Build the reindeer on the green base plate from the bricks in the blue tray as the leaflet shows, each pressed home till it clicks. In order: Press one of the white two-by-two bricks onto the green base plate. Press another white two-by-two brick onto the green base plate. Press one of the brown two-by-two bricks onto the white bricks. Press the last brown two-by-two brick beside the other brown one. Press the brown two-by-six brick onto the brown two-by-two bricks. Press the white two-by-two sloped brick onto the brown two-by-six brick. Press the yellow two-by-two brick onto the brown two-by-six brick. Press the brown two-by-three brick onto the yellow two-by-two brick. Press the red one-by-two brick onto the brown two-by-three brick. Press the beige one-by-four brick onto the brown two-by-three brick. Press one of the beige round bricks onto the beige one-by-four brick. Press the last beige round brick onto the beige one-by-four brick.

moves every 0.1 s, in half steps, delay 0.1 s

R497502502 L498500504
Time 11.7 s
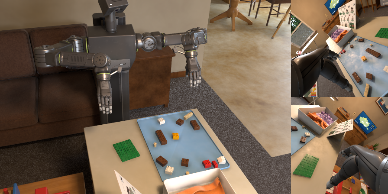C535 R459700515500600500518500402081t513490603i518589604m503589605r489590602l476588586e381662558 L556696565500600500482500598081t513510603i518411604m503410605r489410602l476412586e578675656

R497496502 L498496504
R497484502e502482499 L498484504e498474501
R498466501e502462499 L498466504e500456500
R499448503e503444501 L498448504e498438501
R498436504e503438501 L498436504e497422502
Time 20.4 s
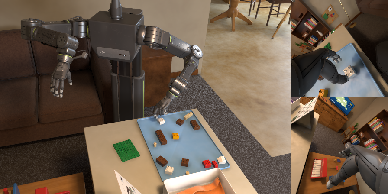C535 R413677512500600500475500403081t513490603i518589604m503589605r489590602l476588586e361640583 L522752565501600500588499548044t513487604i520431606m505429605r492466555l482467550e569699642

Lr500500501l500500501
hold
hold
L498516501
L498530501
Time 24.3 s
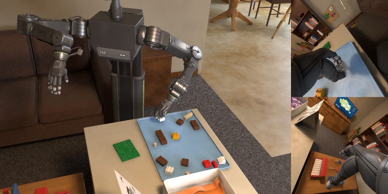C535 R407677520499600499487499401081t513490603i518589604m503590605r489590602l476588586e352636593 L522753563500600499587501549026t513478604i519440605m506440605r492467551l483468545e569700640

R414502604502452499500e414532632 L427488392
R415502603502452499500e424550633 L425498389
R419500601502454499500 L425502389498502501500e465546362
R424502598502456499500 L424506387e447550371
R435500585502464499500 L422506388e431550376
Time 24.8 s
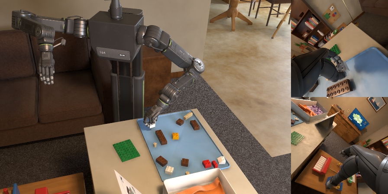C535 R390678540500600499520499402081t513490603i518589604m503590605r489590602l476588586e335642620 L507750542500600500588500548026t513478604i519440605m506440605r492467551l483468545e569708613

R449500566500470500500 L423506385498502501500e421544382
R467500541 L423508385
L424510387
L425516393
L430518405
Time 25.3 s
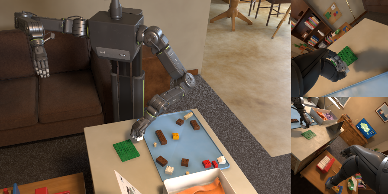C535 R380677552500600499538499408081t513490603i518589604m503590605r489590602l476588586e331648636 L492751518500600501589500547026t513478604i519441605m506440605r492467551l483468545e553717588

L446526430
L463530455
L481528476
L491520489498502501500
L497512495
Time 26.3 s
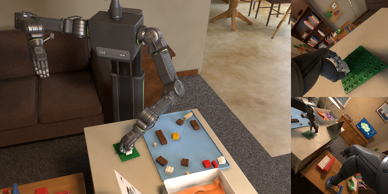C535 R380677552500600499538499408081t513490603i518589604m503590605r489590602l476588586e331648636 L480757503499600500589501546026t512479604i519441605m506440605r492467551l483468545e538719576

hold
hold
R502502503
L503502501
hold
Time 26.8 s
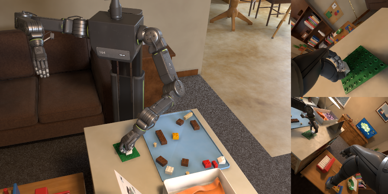C535 R380677552500600499538499408081t513490603i518589604m503590605r489590602l476588586e331648636 L480757503499600500589501546026t512479604i519441605m506440605r492467551l483468545e538719576

R502502503
hold
hold
L504506507486500492500
L505510511476500487500
L505514511476500487500
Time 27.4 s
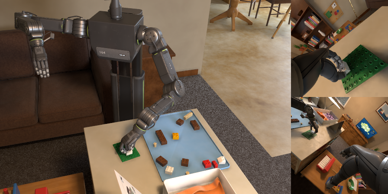C535 R380678553500600499538499408081t513490603i518589604m503590605r489590602l476588586e331649636 L481758503501600496589501546026t512479604i519441605m506440605r492467551l483468545e539719576

L502514508
L502514503
L501512502
L500508500
L499506498
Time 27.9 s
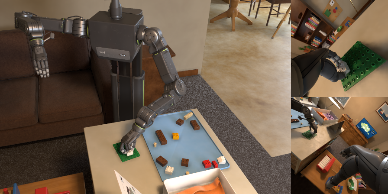C535 R380678553500600499538499408081t513490603i518589604m503590605r489590602l476588586e331648636 L481759503505599488589501546026t512479604i519441605m506440604r492467551l483468545e540720580

hold
L500506496
hold
hold
L499508498
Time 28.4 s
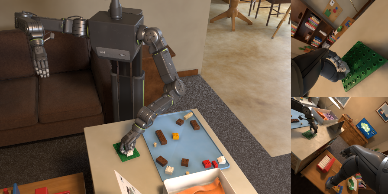C535 R380678553500600499538499408081t513490603i518589604m503590605r489590602l476588586e331648636 L481759503505599488589501546026t512479604i519441605m506441604r492467551l483468545e540720579

hold
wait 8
L498506501500498500500
hold
L498506504
hold
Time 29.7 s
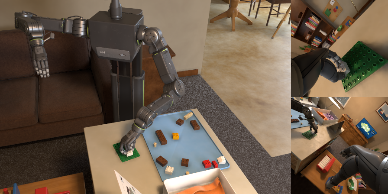C535 R380678553500600499538499408081t513490603i518589604m503590605r489590602l476588586e331648636 L481759502506599487588501547026t512480604i519442605m506441604r492467551l483468545e540720579

L499506505
L497506507
hold
hold
hold
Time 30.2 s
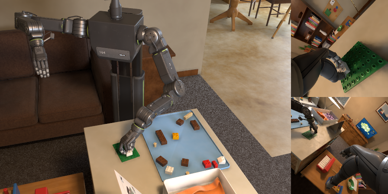C535 R380678553500600499538499408081t513490603i518589604m503590605r489590602l476588586e331649636 L480760503506599487588501547026t512479604i519442605m506441604r492467551l483468545e540720580

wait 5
L502508503
L502510503
L501516502
L501522502
L501526502
L501526502
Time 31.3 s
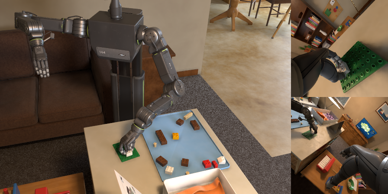C535 R380677553500600499538499408081t513490603i518589604m503590605r489590602l476588586e331648636 L480761503506599487588501547026t511479604i519442605m506441604r492467551l483468545e539721580

hold
hold
L501518502
L501514502
L501512502
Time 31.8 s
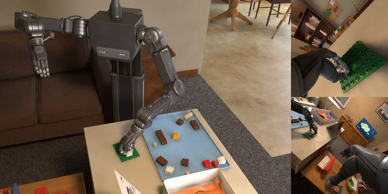C535 R380677553500600499538499408081t513490603i518589604m503590605r489590602l476588586e331648636 L480761503505599487588501547026t511480604i519442604m506442604r492467551l483468545e539721580

hold
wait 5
Lt502484496i499508498m500507498l500501500
Lt500499500i500501500m500501500l500500499
Lt500501500i500499500m500499500l500499500
Lt500501500i500498500m500498500l500499500
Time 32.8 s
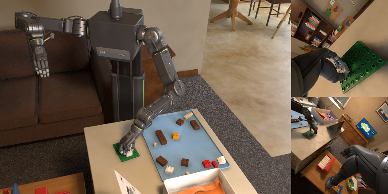C535 R380678553500600499538499408081t513490603i518589604m503590605r489590602l476588586e331648636 L480761503506599487588501547027t511482604i519442605m506442604r492467551l483468545e539721580

L504508502t500501499i500497500m500498500
Lt501501500i500496501m500497500
Lt501509500i501488501m500491501r500500502l500500501
Lt501508500i501485501r500500503l500501502
Lt501505500i502483501l500500501
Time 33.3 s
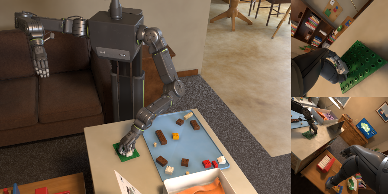C535 R380677553500600499538499408081t513490603i518589604m503590605r489590602l476588586e331648636 L480762503505599487588501547034t511486604i519441604m506437604r492467551l482467546e539721580

Li502485501r500500502l500500501
Li501493500m499500500l501500501
Li501496500r500500502
Ll500500502
Li501498500m499502501
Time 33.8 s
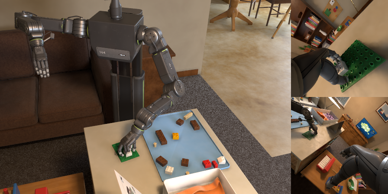C535 R380677553500600499538499408081t513490603i518589604m503590605r489590602l476588586e331649636 L480762503505599487588501547050t512491604i520427605m505430605r492467555l482468549e539721580

Lt501499500i500499500m500500501l500499502
Lt501493500i500503500m500503500r500500499l500499501
Lt501491500i500504500m500504499r500500498l500499499
Lt500501501m500502500r500499500l500500501
L503492501t500505501i500503500m500501500r500500501l500500501
L504472502t500506500i500503500
L512448497500496500500t500504500i500503500
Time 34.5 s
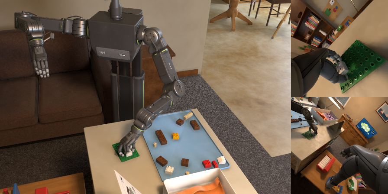C535 R380678553500600499538499408081t513490603i518589604m503590605r489590602l476588586e331649636 L480762503506599488589501547045t512488605i520430605m505431605r492466555l482467550e539721580

L524428490503492501500t500501500i500501500
L549432477504482502500t500499500i500499500
L579450461505470504500i500499500
L601474450505460504500
L612492446508456505500e518486496
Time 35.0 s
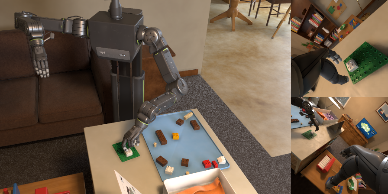C535 R380678553500600499538499408081t513490603i518589604m503590605r489590602l476588586e331649636 L487750500506599490584501554047t512491605i520431605m505431605r492467556l482467550e543717578

L609502445508454505500
L606504447506454506500
L601504447505454504500
L602502449503454505500
L602504449503456505500
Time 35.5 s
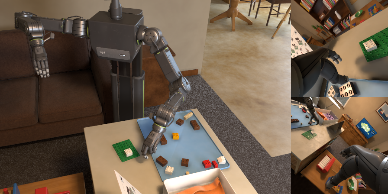C535 R380678553500600499538499408081t513490603i518589604m503590605r489590602l476588586e331649636 L509749488504600497563500578047t512491605i520431605m505431605r492467556l482467550e547715577

L604508451503458505500
L593514457502464503500
L570522469501474502500
L542524481500484500500
L521522492
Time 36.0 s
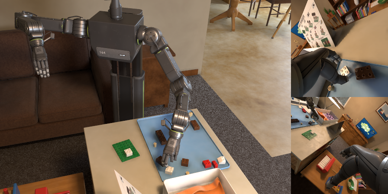C535 R380677553500600499538499408081t513490603i518589604m503590605r489590602l476588586e331649636 L528751479500600500539500592047t512491605i520431605m505431605r492467556l482467550e547711573

L510514496
L504506500500498500500
hold
hold
hold
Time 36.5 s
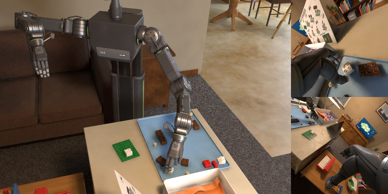C535 R380678553500600499538499408081t513490603i518589604m503590605r489590602l476588586e331649636 L531753477500600500535500594047t512491605i520431605m505431605r492467556l482467550e547711572

L496516498
L495532491
L495542491500498500500
L497540495
L497530499
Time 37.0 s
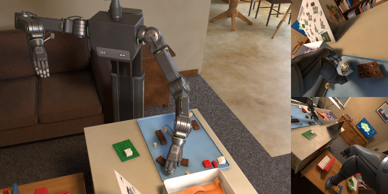C535 R380678553500600499538499408081t513490603i518589604m503590605r489590602l476588586e331649636 L531758476500600501535499594047t512491605i520431605m505431605r492467556l482467550e545712571

L499520503
L499512503
hold
hold
hold
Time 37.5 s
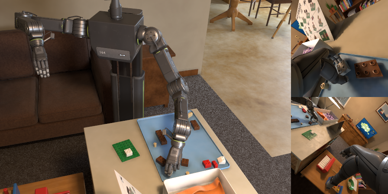C535 R380678553500600499538499408081t513490603i518589604m503590605r489590602l476588586e331649636 L530761476500600501534499594047t512491605i520431605m505431605r492467556l482467550e543712571

L496502500t500497500i500503500m500503500
L493502500497502499500t500492500i500508500m500509500
Lt500488500i500512500m500512500
Lt500492500i500508500m500505500
Lt501492498i499504499m500504498r500500499l500500499
Lt502481495i499508498m500509497r500500498l500500498
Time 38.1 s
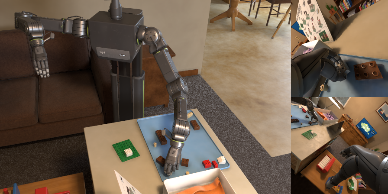C535 R380678553500600499538499408081t513490603i518589604m503590605r489590602l476588586e331649636 L529762476501600499535500594029t512482605i520441606m505440606r492467556l482467550e543713571

Lt503470489i498514496m500514494r500500497l501500498
Lt503470489i498515496m500514495l501500498
Lt503470488i498517495m499516494r500500498l501500498
Lr500500498
Ll501501498
hold
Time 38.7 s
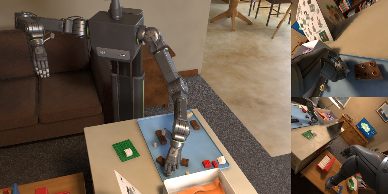C535 R380678553500600499538499408081t513490603i518589604m503590605r489590602l476588586e331649636 L529762476500600499535500594026t513480604i519441605m505442605r492467552l483467547e543713571

hold
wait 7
L500482500
L497462502
L481440511500506500500
L461436528501516502500
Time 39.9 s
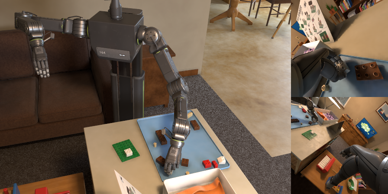C535 R380678553500600499538499408081t513490603i518589604m503590605r489590602l476588586e331649636 L529759475501600499535500594026t513480604i519441605m505442605r492467551l483468546e543712571

L436448549501528502500
L415468564501536502500
L400490575501542502500
L395502581501544502500
L396508583502546503500
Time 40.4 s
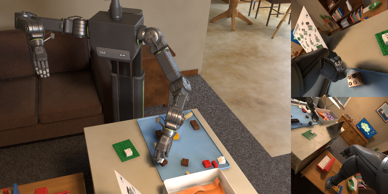C535 R380677553500600499538499408081t513490603i518589604m503590605r489590602l476588586e331649636 L516750484500600499551501586026t513480604i519441605m505442605r492467551l483468546e547714576

L397508581502546503500
L399510580502546503500
L401510579502546503500
L399512580502546503500
L398512579501544502500
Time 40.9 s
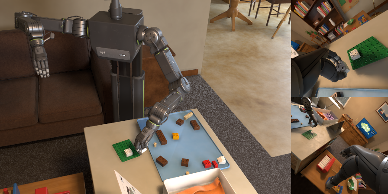C535 R380678553500600499538499408081t513490603i518589604m503590605r489590602l476588586e331649636 L495751501499600500576501565026t513480604i519441605m505442605r492467551l483468546e546717581

L403520576501540502500e489506497
L414528567501534502500e488506496
L439536546501522502500
L462540530501514502500
L482532516
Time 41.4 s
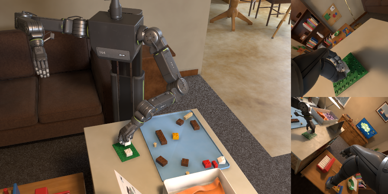C535 R380678553500600499538499408081t513490603i518589604m503590605r489590602l476588586e331649636 L477755515499600500590501543026t513480604i519441605m505442605r492467551l483468546e544720582

L492524510501504502500
L496512505
hold
hold
L501502502
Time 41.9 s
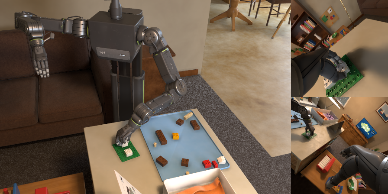C535 R380678553500600499538499408081t513490603i518589604m503590605r489590602l476588586e331649636 L474759517498600501592501540026t513480604i519441605m505442605r492467551l483468546e542721582

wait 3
L498502501500496500500
L497504502500494500500
L497506502500494500500
L498506504
L498506501
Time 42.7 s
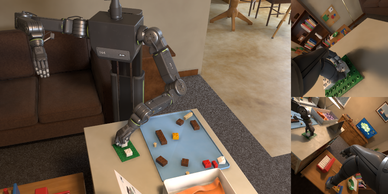C535 R380678553500600499538499408081t513490603i518589604m503590605r489590602l476588586e331649636 L473760517498600501591501543026t513480604i519441605m505442605r492467551l483468546e542721583

hold
L499502498
L499502498
L500502496
hold
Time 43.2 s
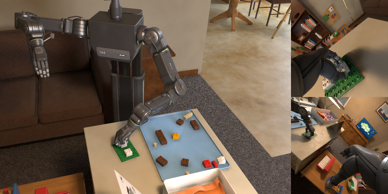C535 R380678553500600499538499408081t513490603i518589604m503590605r489590602l476588586e331649636 L473760517498600501590501543026t513480604i519441605m505442605r492467551l483468546e541721583

L501502497
L499502498
hold
hold
hold
hold
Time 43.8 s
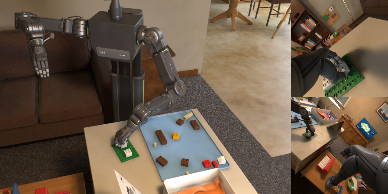C535 R380678553500600499538499408081t513490603i518589604m503590605r489590602l476588586e331649636 L473760516498600501590501543026t513480604i519441605m505442605r492467551l483468546e541721582

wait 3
L500506500
L500510500
L498516501
L499522503
L501526502
L500526500
L501524502
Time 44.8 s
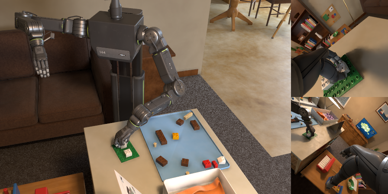C535 R380677553500600499538499408081t513490603i518589604m503590605r489590602l476588586e331649636 L472761516498600501590502543025t513481604i519442605m505443604r492467551l483468546e540722582

hold
L501518502
L501514502
L501512502
hold
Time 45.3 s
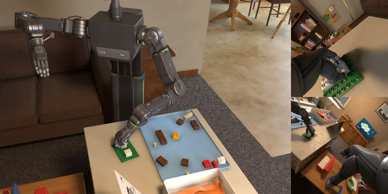C535 R380677553500600499538499408081t513490603i518589604m503590605r489590602l476588586e331648636 L472762516498600501590501543025t513481604i519443605m505443604r492467551l483468546e540722582

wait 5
Lt501483496i499508498m500507498
Lt501500500i500501500m500501500
Lt500501500i500499500m500499500
Lt500501500i500498500m500498500
Lt500502500i500497500m500498500
Lt500503500i500497500m500497500
Lt500510501i500489501m500490501r500500502l500500501
Lt500512501i501486501m500487501r500500503
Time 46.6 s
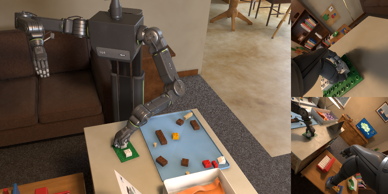C535 R380677553500600499538499408081t513490603i518589604m503590605r489590602l476588586e331649636 L472762516498600501590501543029t513483603i519441604m505441604r492467551l483468546e540722582

Lt499513501i501485501m501487501l500500501
Lt499513501i501492500m501491501r499499502l500500501
Lt499514501i500498500m500501500r500500501l500500501
Lt499515500i500501499r500500501l500500501
Lt499515500i500504500r500500501l500500501
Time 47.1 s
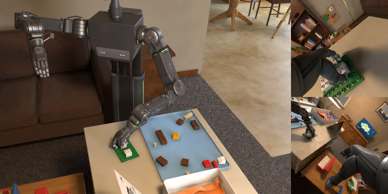C535 R379678553500600499538499408081t513490603i518589604m503590605r489590602l476588586e331649636 L472762516498600501590501543045t513485604i520427605m505429605r492467554l482468548e540722582

Lt500515500m500501500l500500501
Lt500515500l500500501
Lt500515500
Lt500513499l500500501
Lt500497500
